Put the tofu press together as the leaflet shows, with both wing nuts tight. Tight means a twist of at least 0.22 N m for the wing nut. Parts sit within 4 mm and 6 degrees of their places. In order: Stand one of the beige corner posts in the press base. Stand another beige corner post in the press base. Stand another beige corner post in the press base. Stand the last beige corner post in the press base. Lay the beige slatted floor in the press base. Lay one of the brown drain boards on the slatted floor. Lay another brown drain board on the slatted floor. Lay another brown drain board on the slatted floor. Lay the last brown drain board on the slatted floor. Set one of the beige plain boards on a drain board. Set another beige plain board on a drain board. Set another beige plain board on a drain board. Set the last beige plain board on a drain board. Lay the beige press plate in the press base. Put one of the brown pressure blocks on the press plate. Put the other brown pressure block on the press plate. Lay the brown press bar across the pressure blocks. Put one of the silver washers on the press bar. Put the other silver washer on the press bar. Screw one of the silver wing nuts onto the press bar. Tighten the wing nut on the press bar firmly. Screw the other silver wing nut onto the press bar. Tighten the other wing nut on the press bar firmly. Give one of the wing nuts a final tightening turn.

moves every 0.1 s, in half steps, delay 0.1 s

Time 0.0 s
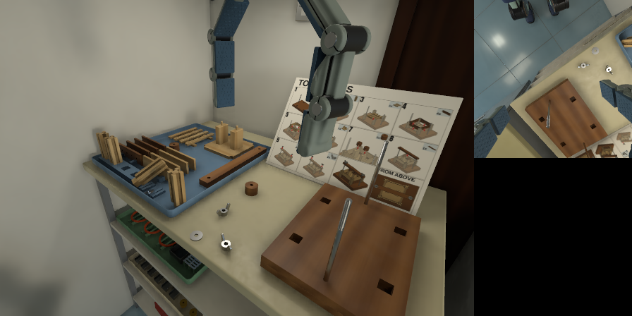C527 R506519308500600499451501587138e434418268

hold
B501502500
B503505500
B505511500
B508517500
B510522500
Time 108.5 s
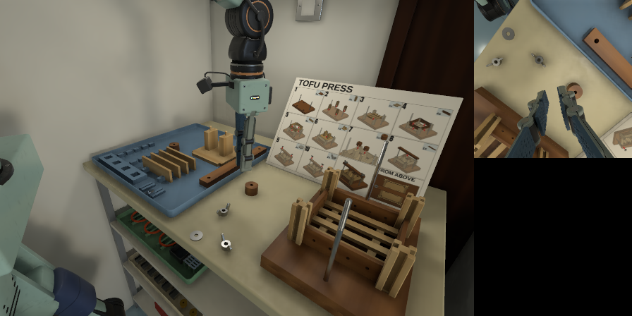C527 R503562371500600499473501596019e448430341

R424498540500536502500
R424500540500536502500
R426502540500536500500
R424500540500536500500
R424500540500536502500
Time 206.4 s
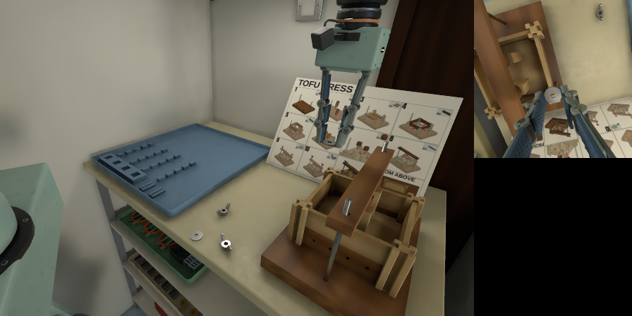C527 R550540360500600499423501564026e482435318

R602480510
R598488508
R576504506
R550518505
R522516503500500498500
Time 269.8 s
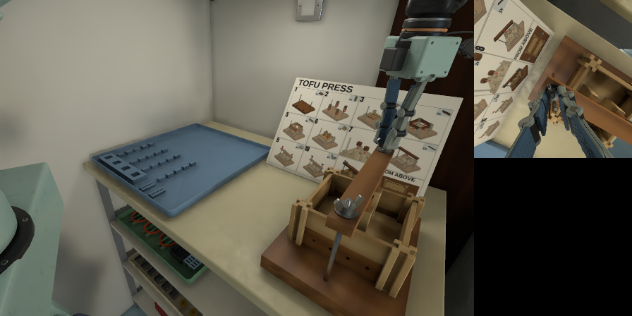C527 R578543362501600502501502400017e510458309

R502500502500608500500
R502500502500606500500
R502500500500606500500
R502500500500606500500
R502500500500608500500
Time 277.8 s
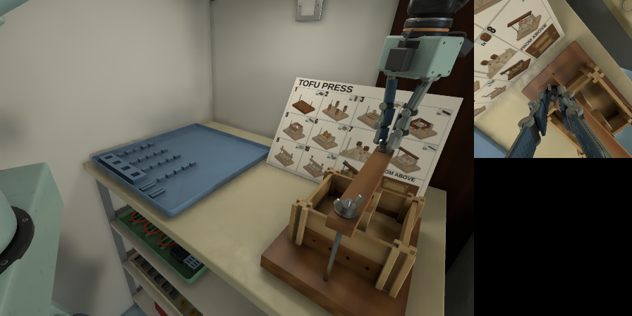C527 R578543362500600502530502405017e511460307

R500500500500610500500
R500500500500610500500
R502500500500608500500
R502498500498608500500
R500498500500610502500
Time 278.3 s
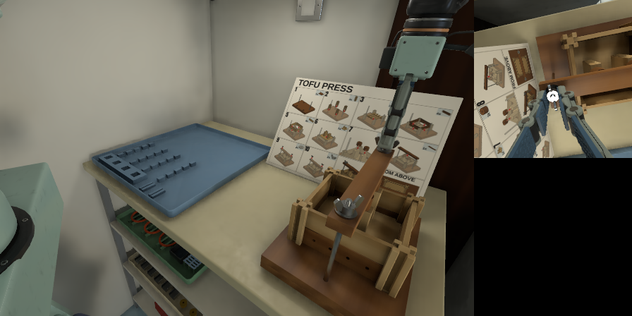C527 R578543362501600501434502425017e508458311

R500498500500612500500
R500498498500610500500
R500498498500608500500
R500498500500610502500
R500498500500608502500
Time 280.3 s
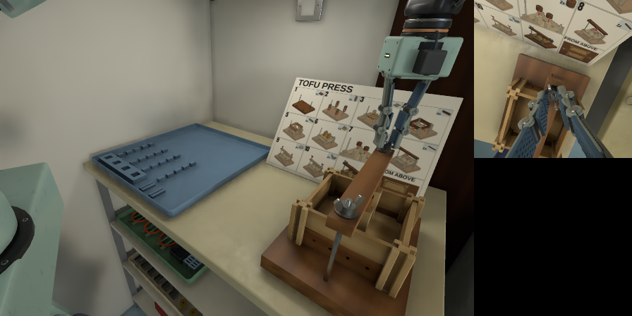C527 R579543362499600502598501480017e498458330

R502500498500610500500
R502500498498600500500
R502500498498564500500
hold
hold
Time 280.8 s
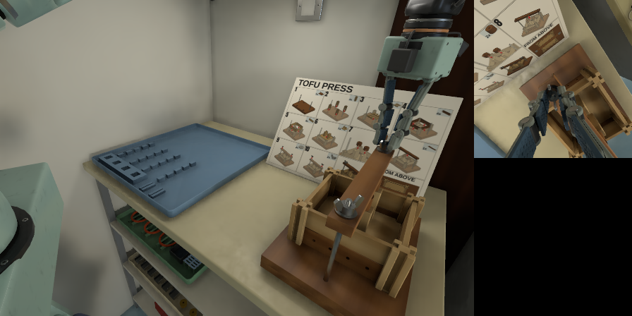C527 R578543361500600502545502411017e497461333

R502500498500500500500
R502500498500500500534
hold
hold
hold
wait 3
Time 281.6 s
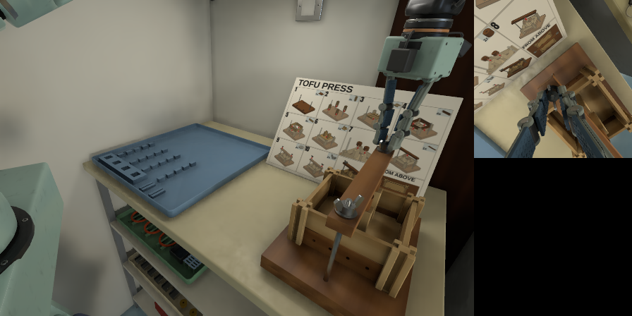C527 R579543361500600502544502410023e497461333

hold
hold
hold
R500500500500492500500
R498500500500454500500
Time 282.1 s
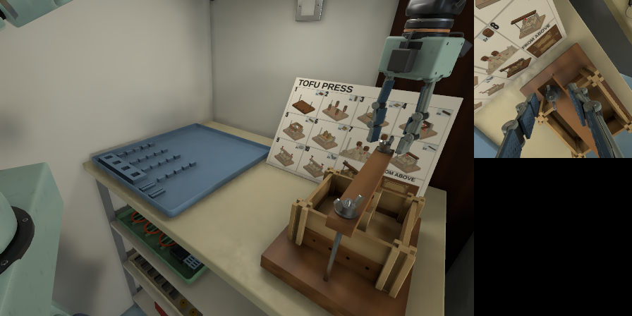C527 R579543361500600502545502411051e497461333

R498500500500412500500
R500500502500394498500
R502500502500392498500
R500500500500390500500
R502498500500390500500
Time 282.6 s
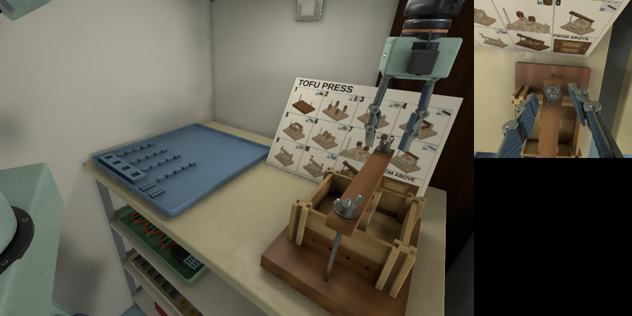C527 R579544361499600501597501476051e498459330

R502498500500392500500
R500500500500392500500
R500500500500392500500
R500500498500392500500
R498500500500390500500
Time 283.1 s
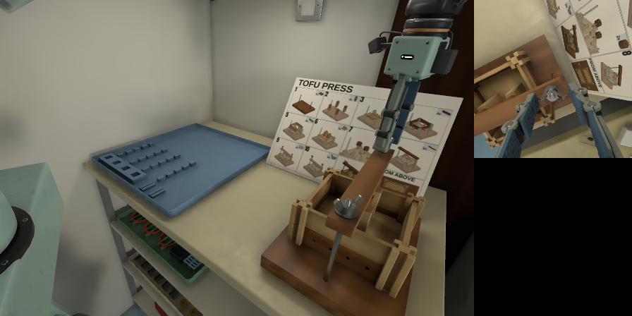C527 R579543362499600500569501572051e500458326

R498502500500392500500
R500500500500392500500
R500500500500390500500
R500500500500392500500
R500500500500392500500
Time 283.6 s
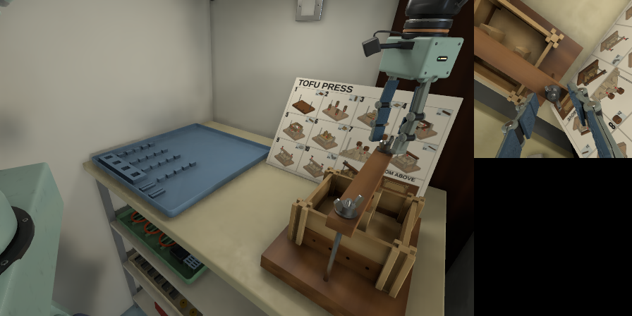C527 R579544362500600499472501596051e503457321

R500500500500392500500
R500500500500390500500
R500500500500390500500
R500500500500390500500
R498500500500390500500
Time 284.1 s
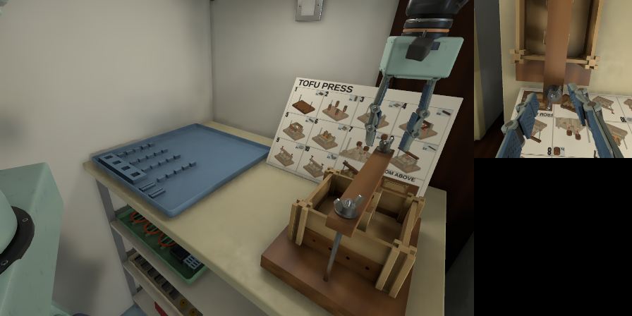C527 R578543362501600499403501524051e505457316

R498500500500392500500
R500500500500392500500
R500500500500390500500
R500500500500392500500
R500500500500392500500
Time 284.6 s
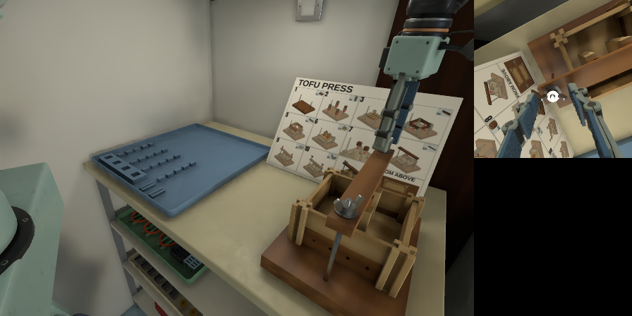C527 R578543362501600501431501428051e508458312

R500500500502390500500
R500500500500392500476
R500500500500392498500
R500500500500400498500
R500500500500438500500
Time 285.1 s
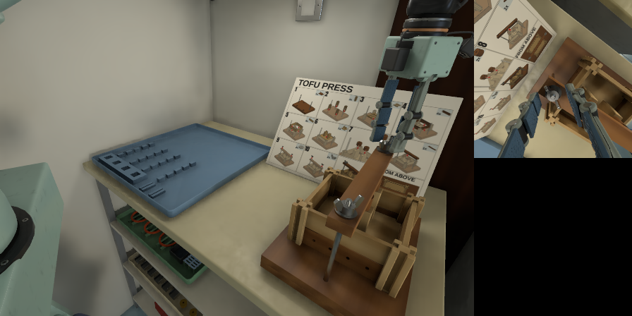C527 R578543362501600501527501404038e511459308

hold
hold
R500500500500500500483
hold
hold
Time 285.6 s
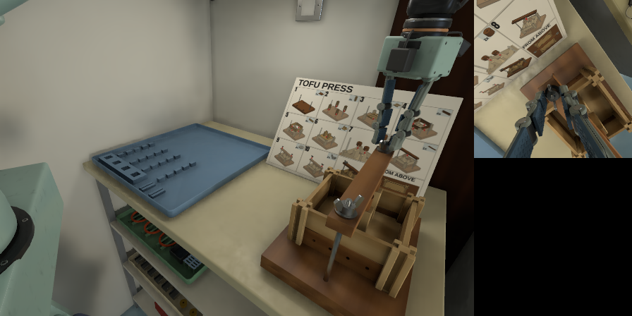C527 R578543361500600501544501410020e511460307

hold
R500500500500508500500
R500500500500546500500
R500500498500588500500
R500500500500606500500
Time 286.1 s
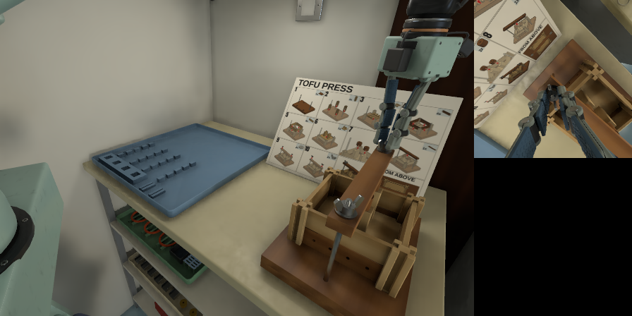C527 R578543362500600501521501402017e511460307

R500500500500610500500
R500500500500610500500
R500500500500610500500
R500500500500608500500
R502500500500608500500
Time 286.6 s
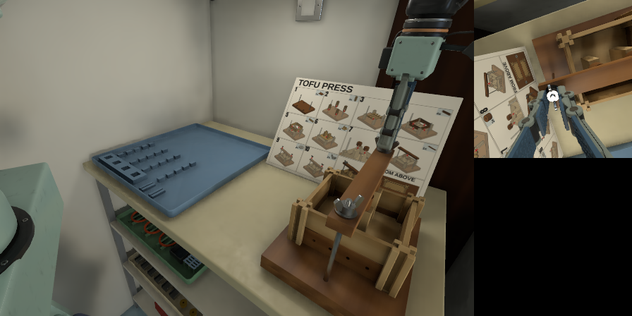C527 R578543362501600501426502433017e508458311

R502500500500610502500
R502500498500610502500
R502500498500610500500
R500500500498608500500
R502500500498608500500
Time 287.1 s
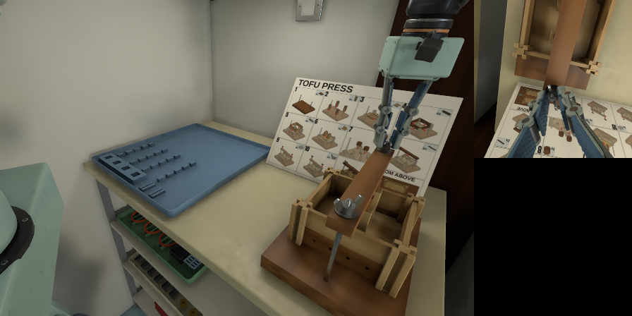C527 R578543363501600500405501531017e506457316

R502500500500610500500
R500500500500610500500
R500500500500610500500
R500500500500608500500
R500500500500610500500
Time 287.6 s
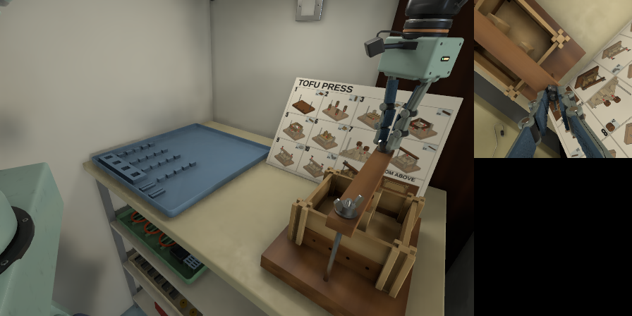C527 R579544363500600499479501598017e503457320

R500500500500610500500
R500500500500610500500
R500500500500610500500
R500500500500610500500
R500500500500610500500
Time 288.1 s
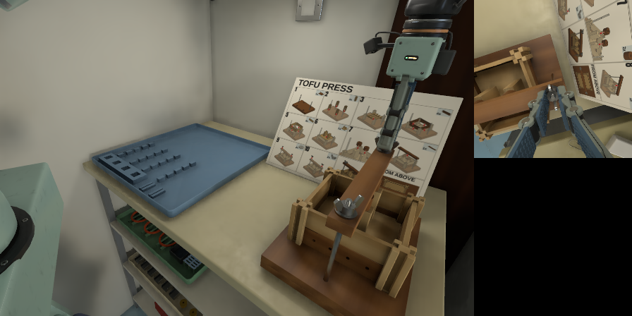C527 R579544362499600500574500567017e500457325

R500500500500610502500
R502500500500608502500
R502500500500608500500
R502500500498608500500
R502500500498610500500
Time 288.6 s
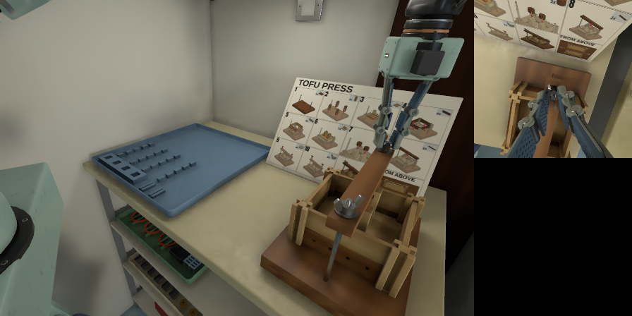C527 R579544361499600502595502470017e498459329

R502500500500610500500
R500502500500600498500
R502502500500562498500
R502502500498522500500
hold
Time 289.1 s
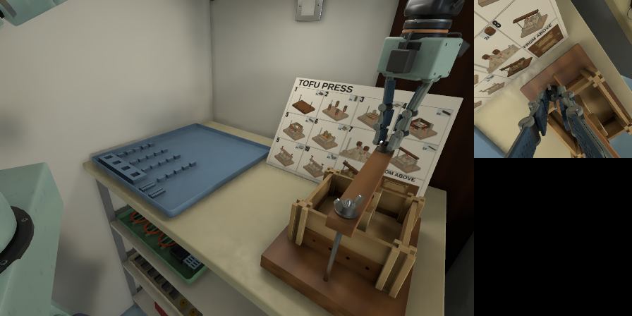C527 R578544361500600502544502410017e496460333

hold
R502502498500498500534
hold
hold
R498500500
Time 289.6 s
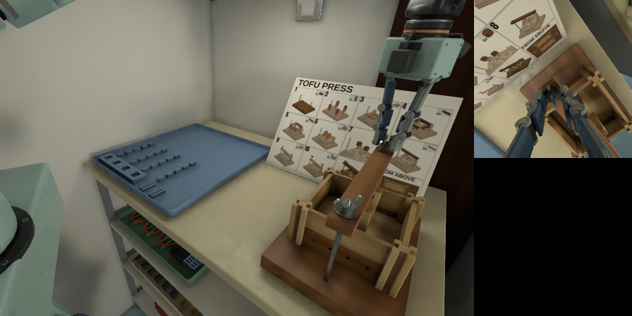C527 R579544361500600501544501410030e497461333

hold
hold
R500500500500492500500
R500500500500454500500
R502500500500412498500
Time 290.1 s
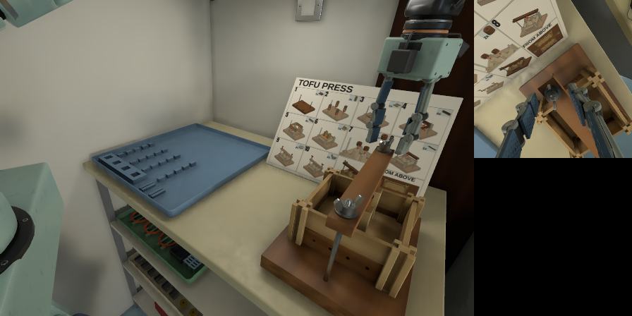C527 R578544361500600501550501414051e497461333

R502498500500394498500
R498498500500392500500e505494488
R498500500500392500500
R500500502500390500500
R502498500500392500500
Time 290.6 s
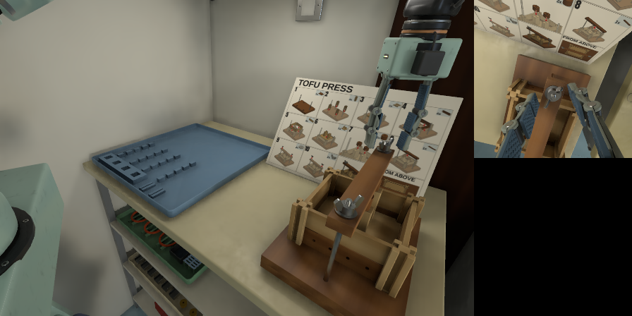C527 R579544362499600501600501496051e498459330

R500500500500390500500
R500500500500392500500
R498500500500390500500
R500500498500392500500
R500500500500392500500
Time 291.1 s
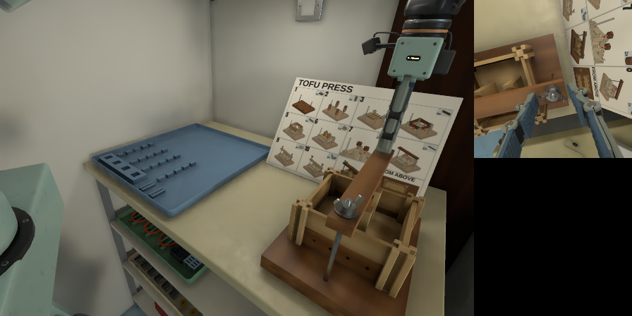C527 R579544362499600500553501585051e500457325

R500500500500390500500
R500500500500390500500
R500500500500392500500
R502498500500392500500
R502498500500392500500
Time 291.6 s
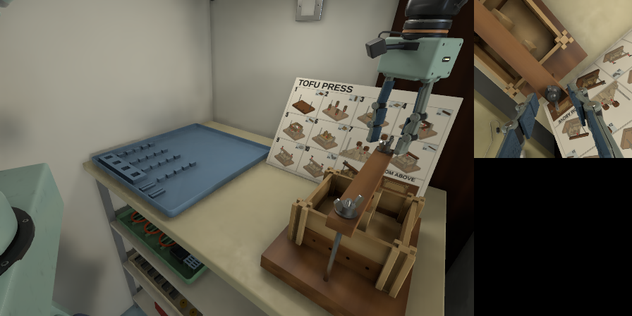C527 R579544362500600499453501588051e503457320

R500502500500392500500
R500502500500392500500
R498502500500390500500
R498500500500392498500
R498500500500392498500
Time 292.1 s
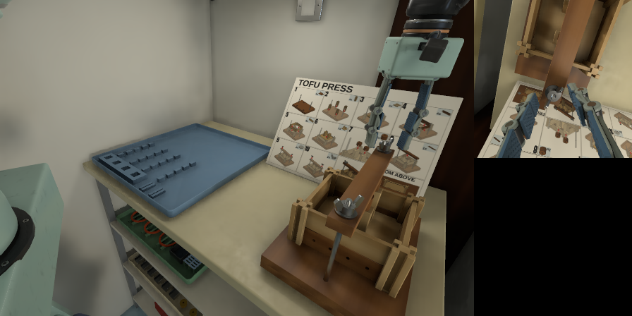C527 R578544362501600500400501503051e506457316

R500500500500392500500
R502502500500390500500
R502500500500392500500
R500500500500392500500
R500500500500390500500
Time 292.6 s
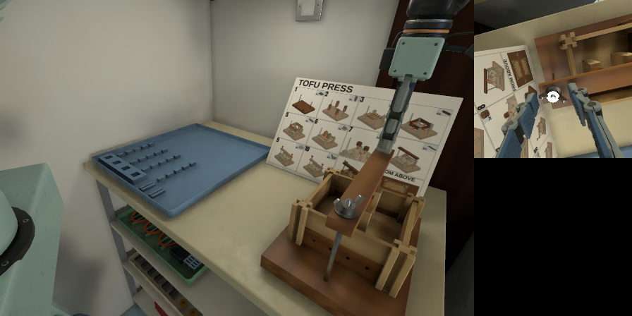C527 R578544362501600501447501415051e509458311

R500502498500392500476
R500500500500392500500
R500500500500398500500
R500500500500436500500
R500500500
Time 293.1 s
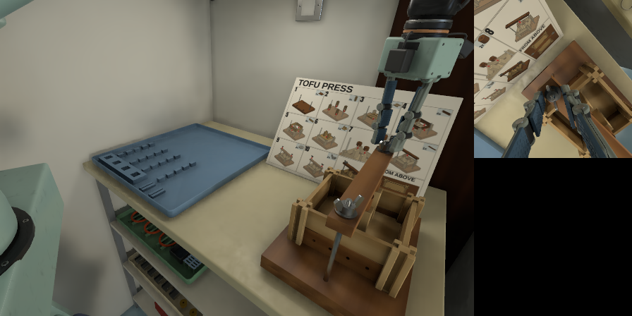C527 R579544361500600501541501409027e511460307

hold
R500500500500500500483
R500500500
hold
hold
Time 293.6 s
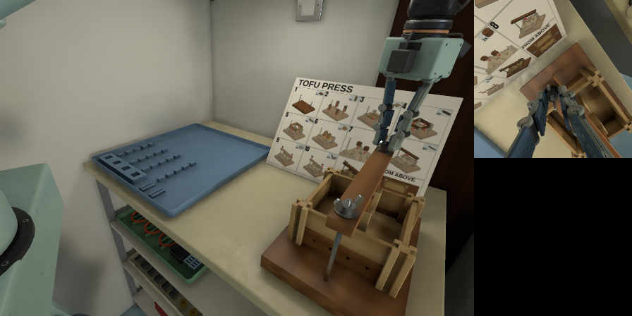C527 R578544362500600501544501410018e512461307

hold
hold
R500500498500508498500
R500498498500546500500
R500498498500588500500
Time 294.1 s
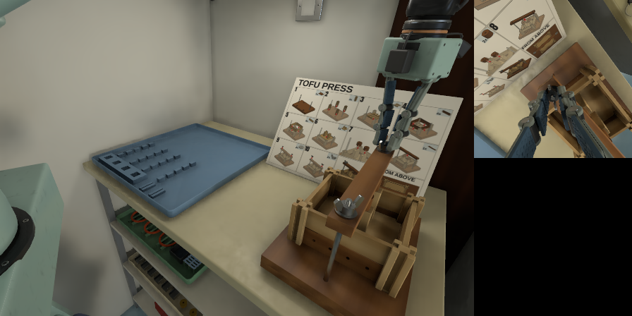C527 R578544362500600502538501407017e511460307

R500500498500608500500
R500500498500610500500
R500500498500608500500
R500500498500608500500
R500500498500610502500
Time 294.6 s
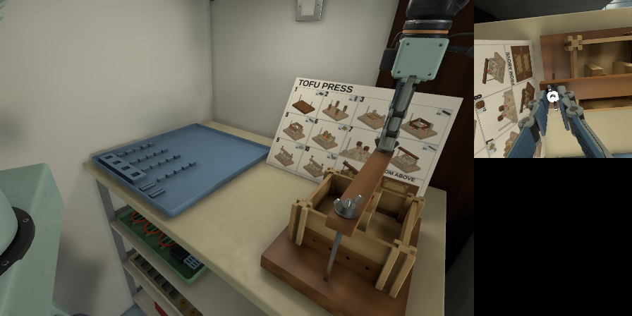C527 R578544362501600502442502419017e509458310

R500500498500610502500
R500500500498608502500
R500500500498608500500
R500500500498608500500
R502500498500610500500
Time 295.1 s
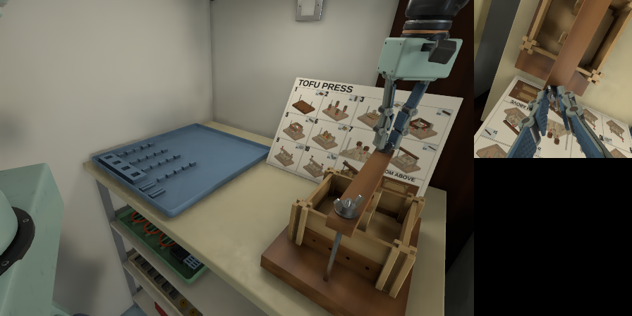C527 R578544362501600500400501510017e506457315

R502500498500610500500
R502500498500608500500
R500500498500610500500
R500500498500610502500
R502500498500610502500
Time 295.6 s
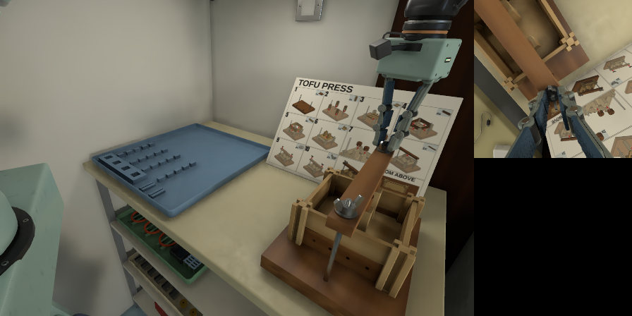C527 R579544363500600500459501591017e503456320

R502500498500610500500
R502500498498608500500
R502500498498610500500
R502500500500610500500
R502500500500610500500
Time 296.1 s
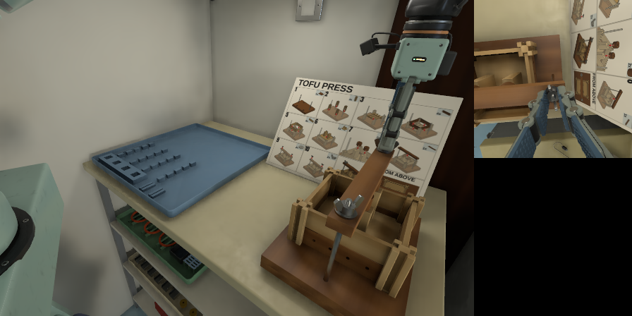C527 R579544362499600500559501581017e501458324

R500500500498608500500
R500500500498610500500
R500500498500610500500
R500500498500610500500
R500500500498610500500
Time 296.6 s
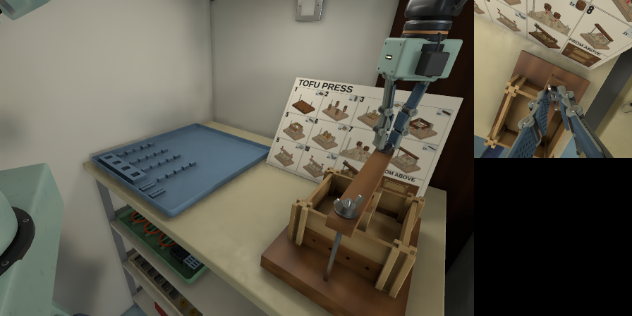C527 R579544362499600502599501490017e499459329

R500498500498608500500
R500498498500608500500
R500498498500602500500
R500498498500564500500
R500498498498522500500
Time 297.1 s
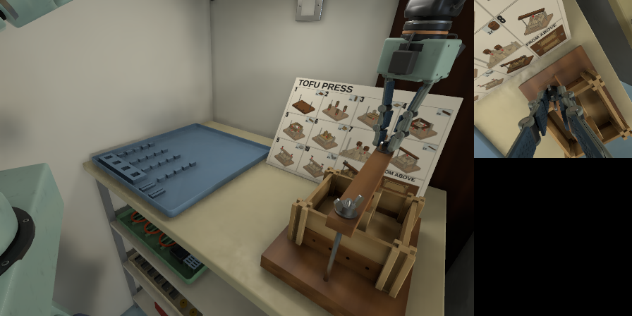C527 R578544361500600502548502412017e496461333

hold
hold
R500498498500500500534
hold
hold
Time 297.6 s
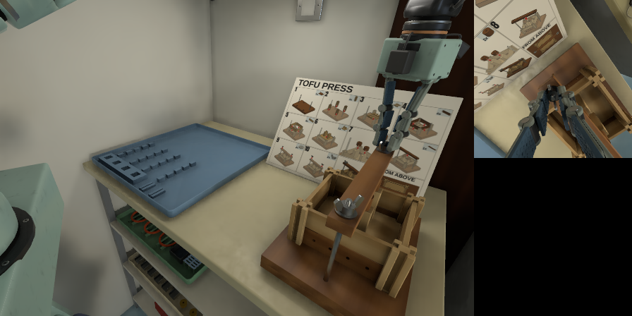C527 R578544361500600501544501410020e496461334

hold
hold
hold
R500502500500492500500
R500502500500456500500
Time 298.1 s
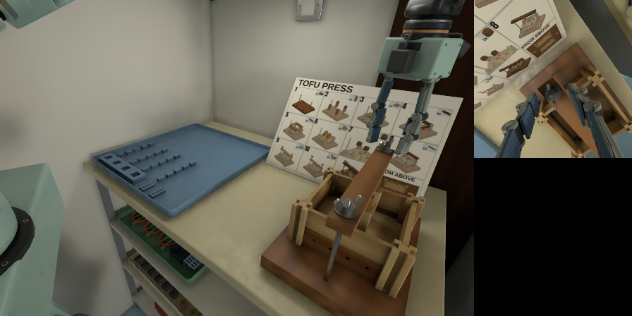C527 R578544361500600501545501411051e496461334

R500500500500418500500
R500500500500400500500
R500500500500398500500
R500500500500398500500
R500500502500396500500
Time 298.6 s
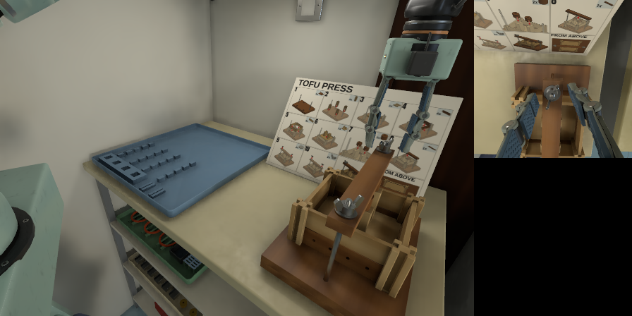C527 R579544361499600501596501471051e498459331

R500500500500396500500
R500500500502396500500
R500500500500396500500
R500498500500396500500
R500500500500398500500
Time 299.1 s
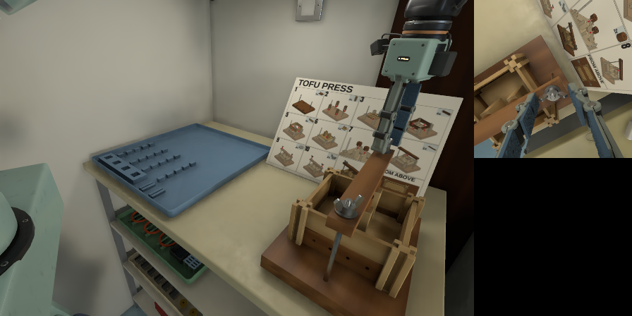C527 R579544362499600500576501565051e500458326

R500500500500398500500
R500500500500396500500
R500500500500396500476
R500500500500396500500
R500500502500406500500
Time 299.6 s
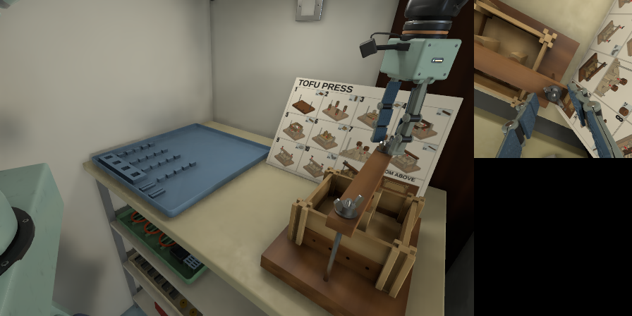C527 R579544362500600499487501599047e502457321

R500500502500442500500
hold
R500500500
R500500500500500500483
hold
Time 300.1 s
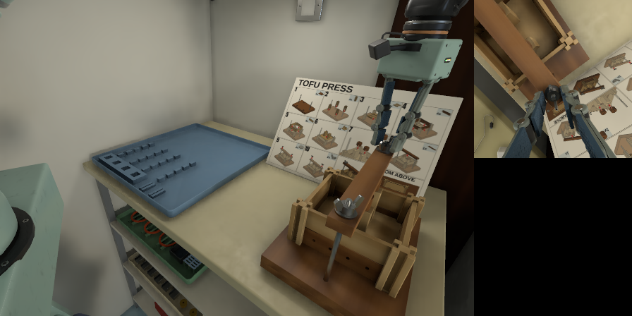C527 R579544362500600499453501588027e503457320

hold
hold
hold
hold
R500500498500508500500
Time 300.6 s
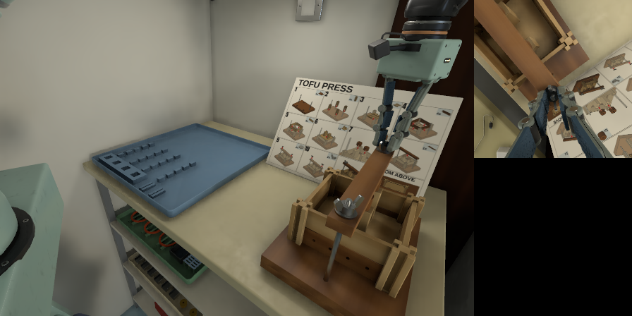C527 R579544363500600499453501588017e503457320

R500500498500546500500
R500500498500586500500
R500500498500604500500
R502500498500606500500
R502500498500606500500
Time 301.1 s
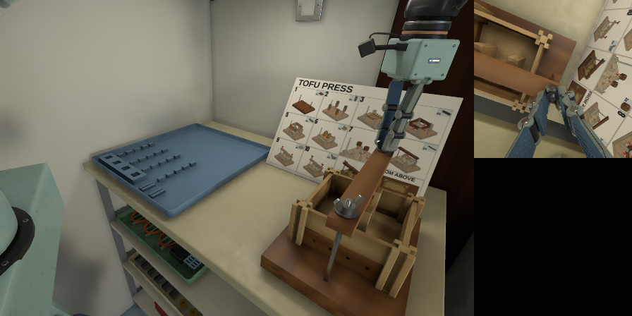C527 R579544362500600500515500599018e502457322

R500500498500598500500
R498500500498560500500
R498500500500524500500
hold
hold
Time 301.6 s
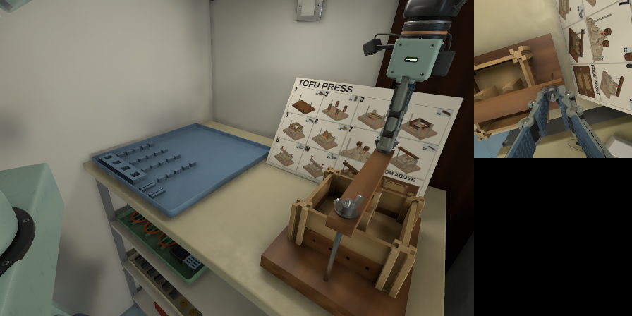C527 R579544362500600500566500575018e500457325

R500500498500538502500
R500500498500570502500
R500500500500552500500
R500500500500520500500
hold
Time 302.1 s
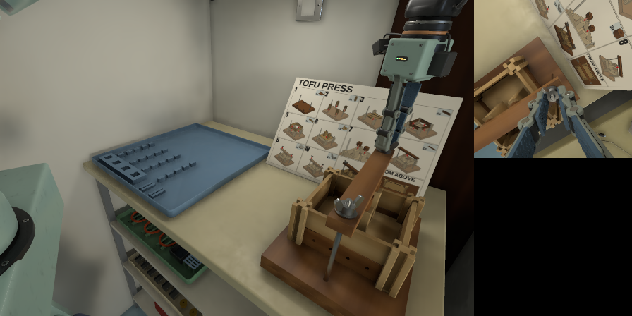C527 R579544362499600501586501551018e500458326

hold
R500500500500504500515
hold
hold
hold
hold
